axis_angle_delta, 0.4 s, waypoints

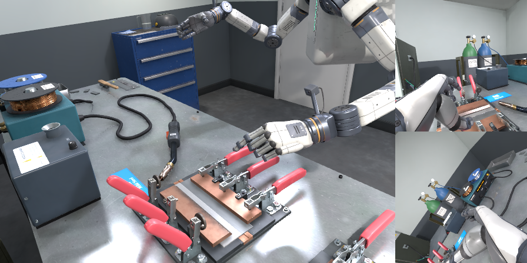R 527 -99 399, 3 99 -11, 98 -5 -20, 96, tips 15 -12 123, 21 106 124, 4 106 125, -13 107 122, -28 104 102. L 318 477 180, 73 -18 -65, -61 -61 -51, 46, tips 15 -5 124, 15 -88 125, 6 -43 74, -10 -40 66, -22 -39 59. Camera 326 1082 547, 16 -87 -46, -99 -14 -8

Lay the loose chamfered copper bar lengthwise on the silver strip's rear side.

right position: 0.0 0.0 0.0
left position: -2.9 -1.1 0.5; rotation: 0.28 -0.95 -0.16 4.0; gripper: 4.6; thumb: 0.0 0.0 0.0; index: -0.1 0.0 0.0; middle: 0.0 0.0 -0.1; ring: 0.0 0.0 0.0; little: 0.0 0.0 0.0
